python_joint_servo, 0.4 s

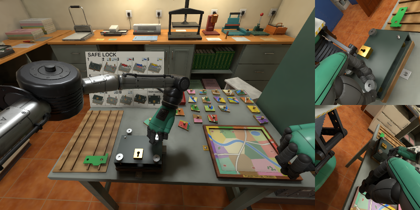R joints -2 63 28 133 111 -98 -50, 295 -262 1002, 0 0 -100, -3 100 0, 0, tips 15 58 119, 22 45 123, 5 40 120, -10 42 57, -21 42 52. L joints 97 9 -107 68 115 -107 -150, 446 49 877, 0 0 -100, 88 -47 0, 17, tips 15 -30 124, 24 -60 125, 7 -63 125, -10 -41 58, -21 -41 52. Torso joints 245. Base. Head 6 34. Camera 142 9 1306, 75 9 -65, 11 -99 -1
right.servo_j([-0.043, 1.094, 0.485, 2.313, 1.945, -1.716, -0.870])
right.gripper.move(0.000)
right.move_thumb(0.015, 0.058, 0.119)
right.move_index(0.022, 0.045, 0.123)
right.move_middle(0.005, 0.040, 0.120)
right.move_ring(-0.010, 0.042, 0.057)
right.move_little(-0.021, 0.042, 0.052)
left.servo_j([1.700, 0.158, -1.870, 1.185, 2.008, -1.866, -2.621])
left.gripper.move(0.017)
left.move_thumb(0.015, -0.030, 0.124)
left.move_index(0.024, -0.060, 0.125)
left.move_middle(0.007, -0.063, 0.125)
left.move_ring(-0.010, -0.041, 0.058)
left.move_little(-0.021, -0.041, 0.052)
torso.move(0.245)
base.move(0.000, 0.000, 0.000)
head.move(0.110, 0.591)

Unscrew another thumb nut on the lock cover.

right.servo_j([-0.044, 1.094, 0.486, 2.314, 1.945, -1.717, -0.869])
right.move_thumb(0.017, 0.065, 0.115)
right.move_index(0.021, 0.040, 0.121)
right.move_middle(0.005, 0.041, 0.120)
right.move_little(-0.022, 0.041, 0.052)
left.servo_j([1.678, 0.257, -1.828, 1.190, 2.152, -1.742, -2.277])
left.gripper.move(0.002)
left.move_thumb(0.016, -0.039, 0.122)
left.move_index(0.023, -0.054, 0.123)
left.move_middle(0.006, -0.057, 0.123)
left.move_ring(-0.010, -0.041, 0.057)
left.move_little(-0.021, -0.042, 0.052)
